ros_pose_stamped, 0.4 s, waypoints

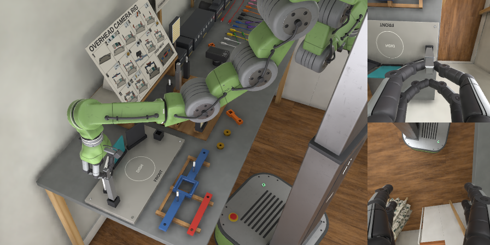R 84 -367 192, 0 0 -100, 98 17 0, 126, tips 18 -74 147, 18 74 147, -18 74 147, -18 -74 147. L 364 623 190, 0 0 -100, -31 95 0, 8, tips 18 12 146, 18 -11 146, -18 -4 143, -18 6 143. Base. Camera -277 937 1133, 46 -50 -73, -73 -69 0
right_pose: {position: {x: 0.0842, y: -0.3673, z: 0.1917}, orientation: {x: -0.643, y: -0.766, z: 0.002, w: 0.002}}
right_gripper: {position: 0.1261}
right_thumb: {thumb_x: 0.0184, thumb_y: -0.0739, thumb_z: 0.1467}
right_index: {index_x: 0.0184, index_y: 0.0737, index_z: 0.1467}
right_middle: {middle_x: -0.0184, middle_y: 0.0737, middle_z: 0.1467}
right_ring: {ring_x: -0.0184, ring_y: -0.0737, ring_z: 0.1467}
left_pose: {position: {x: 0.3637, y: 0.6234, z: 0.1902}, orientation: {x: 0.159, y: -0.987, z: 0.001, w: 0.000}}
left_gripper: {position: 0.0075}
left_thumb: {thumb_x: 0.0183, thumb_y: 0.0125, thumb_z: 0.1458}
left_index: {index_x: 0.0184, index_y: -0.0111, index_z: 0.1458}
left_middle: {middle_x: -0.0184, middle_y: -0.0044, middle_z: 0.1431}
left_ring: {ring_x: -0.0184, ring_y: 0.0056, ring_z: 0.1430}
base: {forward: 0.0000, left: 0.0000, turn_left: 0.000}

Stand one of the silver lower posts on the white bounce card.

right_middle: {middle_x: -0.0184, middle_y: 0.0736, middle_z: 0.1467}
right_ring: {ring_x: -0.0184, ring_y: -0.0736, ring_z: 0.1467}
left_pose: {position: {x: 0.3636, y: 0.6240, z: 0.1799}, orientation: {x: 0.160, y: -0.987, z: 0.001, w: 0.000}}
left_gripper: {position: 0.0000}
left_thumb: {thumb_x: 0.0183, thumb_y: -0.0096, thumb_z: 0.1347}
left_index: {index_x: 0.0184, index_y: 0.0200, index_z: 0.1278}
left_middle: {middle_x: -0.0184, middle_y: 0.0187, middle_z: 0.1291}
left_ring: {ring_x: -0.0184, ring_y: -0.0164, ring_z: 0.1301}
base: {forward: 0.0000, left: -0.0001, turn_left: 0.000}
